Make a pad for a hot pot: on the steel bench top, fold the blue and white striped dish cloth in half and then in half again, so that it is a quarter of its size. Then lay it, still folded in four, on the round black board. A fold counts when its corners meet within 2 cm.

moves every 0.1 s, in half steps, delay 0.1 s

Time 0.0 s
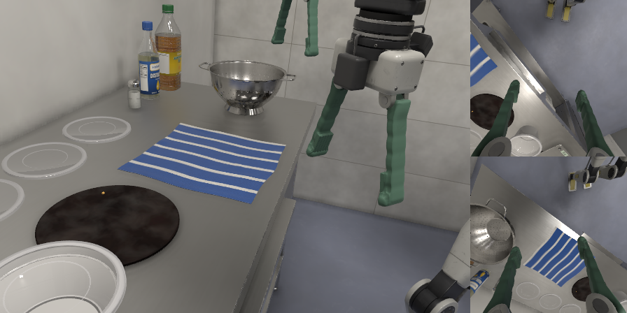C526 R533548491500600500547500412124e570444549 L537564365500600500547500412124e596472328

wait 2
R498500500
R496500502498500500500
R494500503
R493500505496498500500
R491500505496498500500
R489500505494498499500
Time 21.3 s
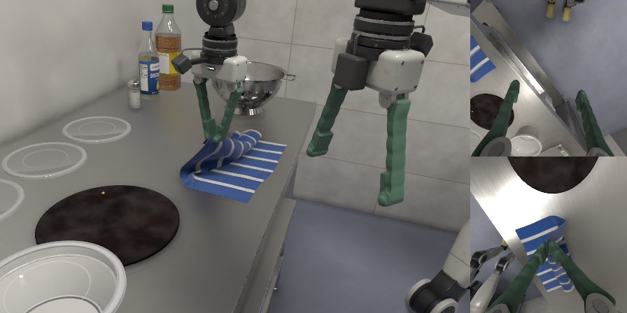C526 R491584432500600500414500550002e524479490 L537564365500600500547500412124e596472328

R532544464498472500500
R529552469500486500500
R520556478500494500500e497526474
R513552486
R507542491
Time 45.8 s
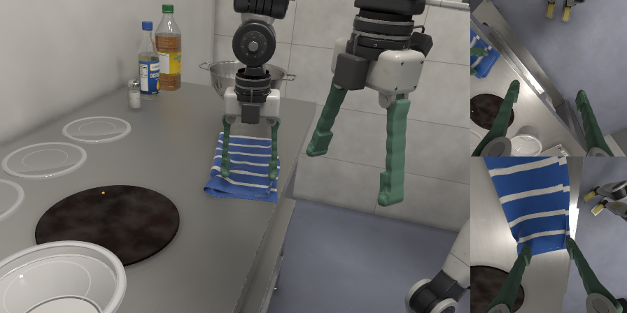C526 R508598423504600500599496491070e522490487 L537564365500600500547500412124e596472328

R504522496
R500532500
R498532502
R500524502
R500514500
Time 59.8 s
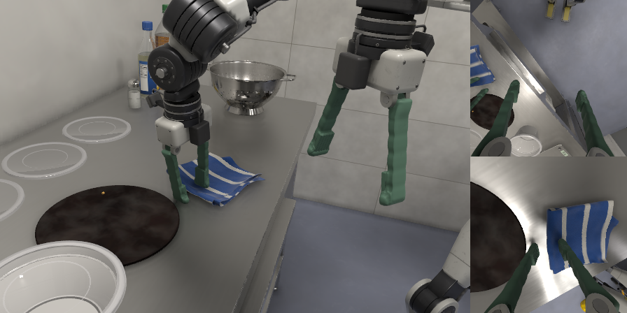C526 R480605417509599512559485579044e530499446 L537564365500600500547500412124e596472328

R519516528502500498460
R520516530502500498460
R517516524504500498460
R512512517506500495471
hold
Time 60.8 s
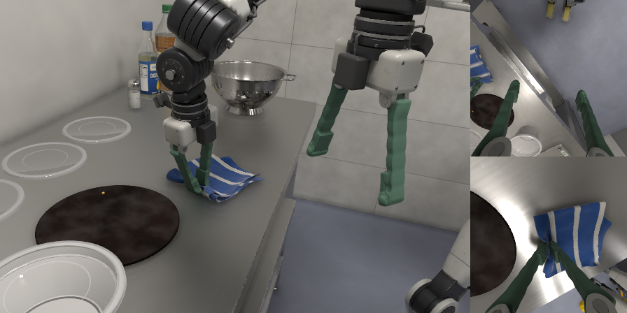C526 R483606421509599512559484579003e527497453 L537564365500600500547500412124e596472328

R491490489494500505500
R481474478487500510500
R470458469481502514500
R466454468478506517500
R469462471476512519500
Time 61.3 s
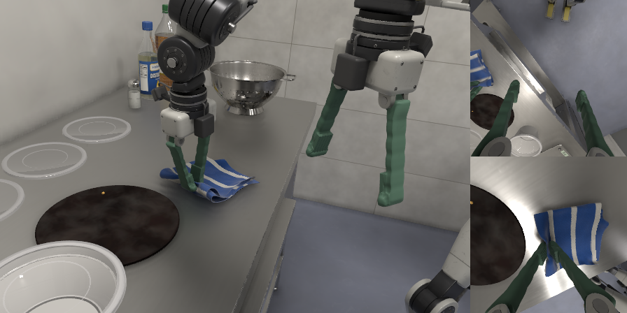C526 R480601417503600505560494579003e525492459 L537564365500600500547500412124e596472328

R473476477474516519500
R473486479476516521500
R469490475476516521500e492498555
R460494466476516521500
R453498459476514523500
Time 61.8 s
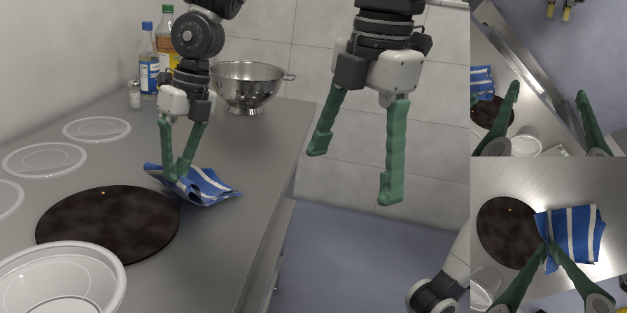C526 R471595410484598485569522569003e523489477 L537564365500600500547500412124e596472328

R446504454480510522500
R442508452484506518500
R442508450486504516500
R444510452489502513500
R446510454491500511500
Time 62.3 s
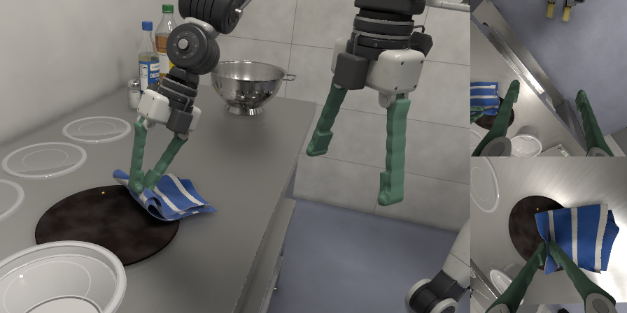C526 R457596398466590471569544557003e522495476 L537564365500600500547500412124e596472328

R449510456493500509500
R453512461495500507500
R458512467497500506500
R467514472
R471514475
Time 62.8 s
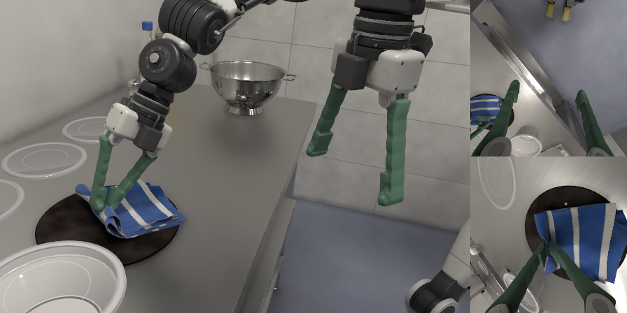C526 R444599387460585466566552555003e525503462 L537564365500600500547500412124e596472328

R475516479
R478512482
R489508489
R496502496
hold
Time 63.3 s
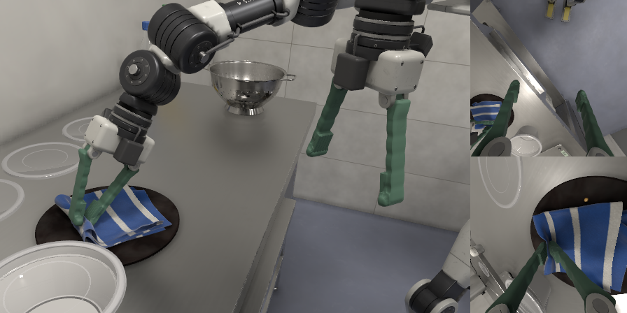C526 R438602382460585466565552555003e531511446 L537564365500600500547500412124e596472328

hold
hold
hold
hold
R500500500
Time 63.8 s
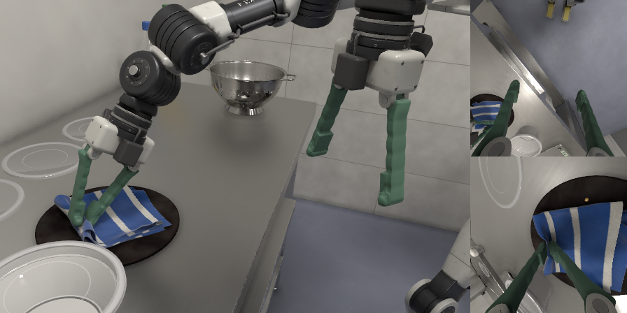C526 R438602382459585466565553554003e531512446 L537564365500600500547500412124e596472328

hold
hold
hold
hold
hold
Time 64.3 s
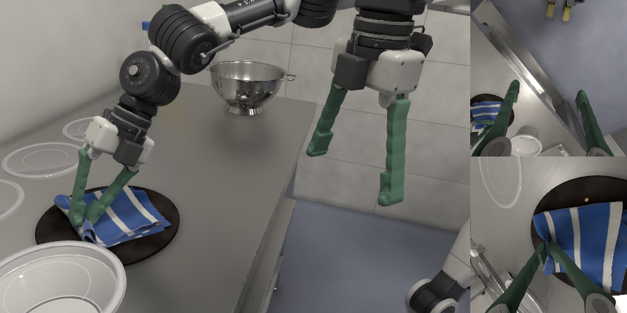C526 R438602382459585466565553554003e531512446 L537564365500600500547500412124e596472328

R500498500500500500537
R500492500
R502476502
R509462505
R528452519507500491500
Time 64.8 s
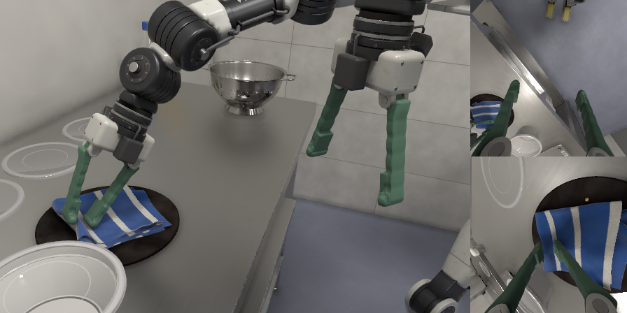C526 R438600382459585466565553554028e530509448 L537564365500600500547500412124e596472328

R554452530514500482500e485430524
R569458538519500476500e493432507
R577468544525500471500e504448485
R578472545527500469500e511460469
R578474545524500467500
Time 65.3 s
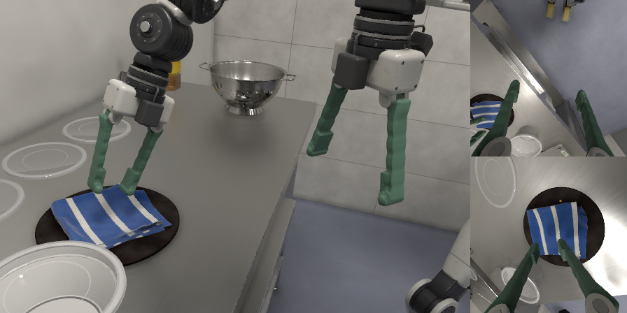C526 R452588390473594478572535560040e527493454 L537564365500600500547500412124e596472328

R575472544525500469500
R569476540523500473500
R556480528518500478500
R538488520512500485500
R519494512507500491500
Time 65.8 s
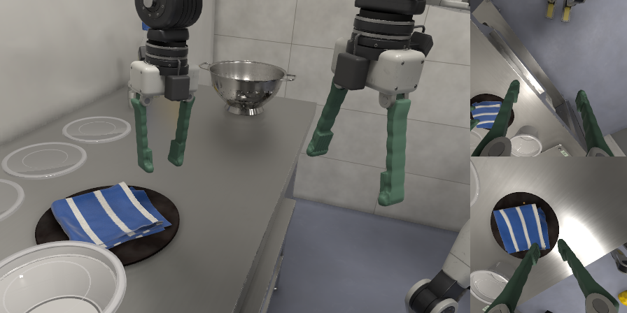C526 R470582400496600496576505564040e530487446 L537564365500600500547500412124e596472328

R509498505
hold
hold
R513492507502502500540
R524482513502502500540
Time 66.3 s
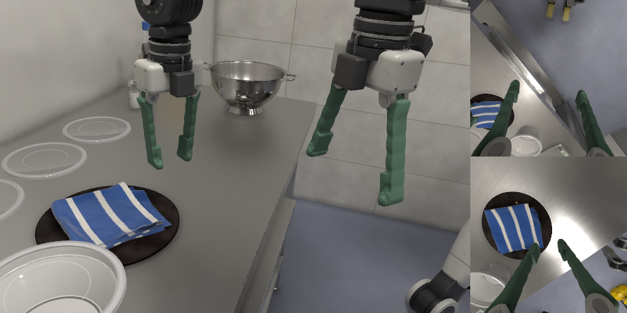C526 R472581402500600499577500564040e531487444 L537564365500600500547500412124e596472328

R535470522500500500540
R543464527498498500540e479448585
R547458527498500500540e487442578
R547462525500500498540e493454561
R538474520502500498540e497474541
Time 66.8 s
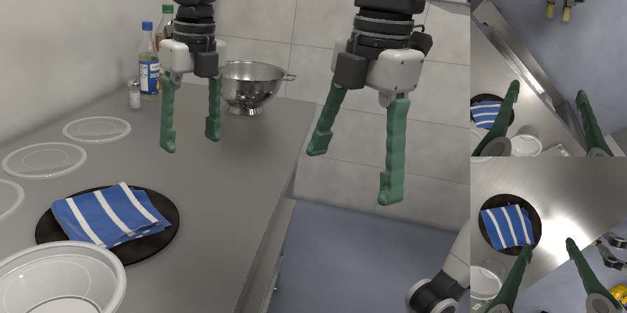C526 R482573407499600500577501564083e527475462 L537564365500600500547500412124e596472328

R524482513500500498526e503476526
R509488507500500498500
hold
R500494498
hold
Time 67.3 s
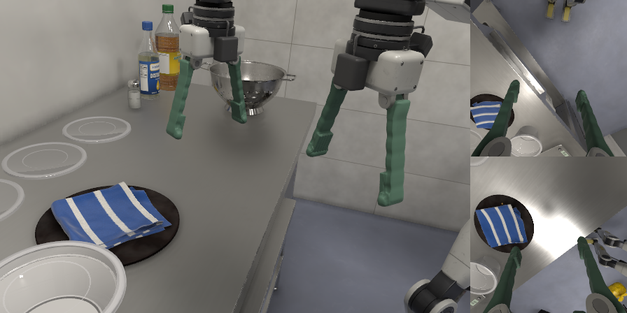C526 R487568410499600500577501564124e527470469 L537564365500600500547500412124e596473328

R500502500
hold
hold
R500502500
hold
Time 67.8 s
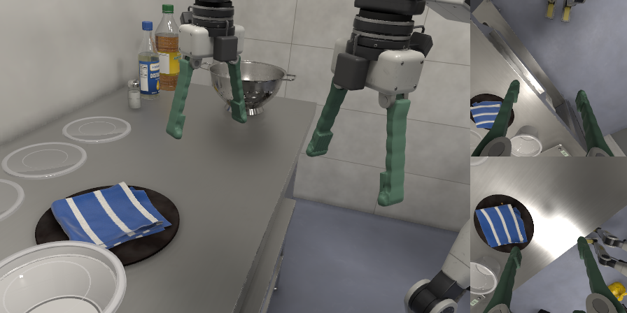C526 R487568410500600500577500564124e527470468 L537564365500600500547500412124e596473328

hold
hold
hold
hold
hold
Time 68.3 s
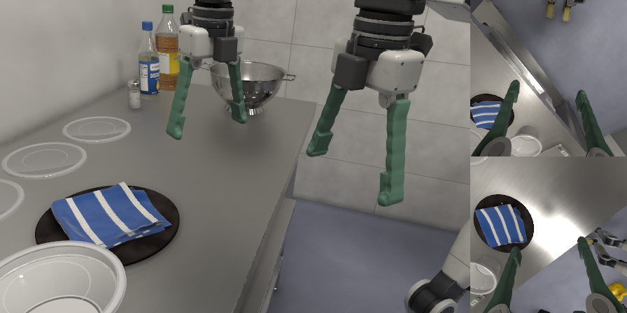C526 R487569410500600500577500564124e527470468 L537564365500600500547500412124e596473328

hold
hold
hold
hold
hold
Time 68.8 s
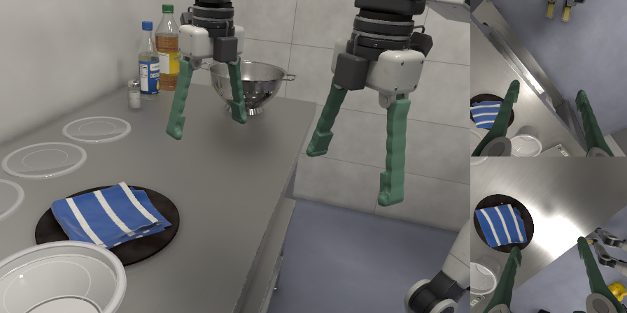C526 R487569410500600500577500564124e527470468 L537564365500600500547500412124e596473328

hold
hold
hold
hold
hold
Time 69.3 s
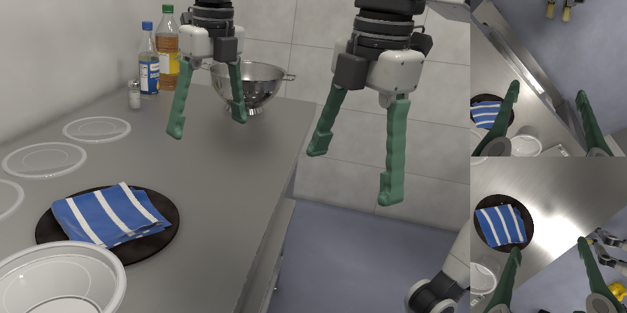C526 R487569410500600500577500564124e527470468 L537564365500600500547500412124e596473328

done
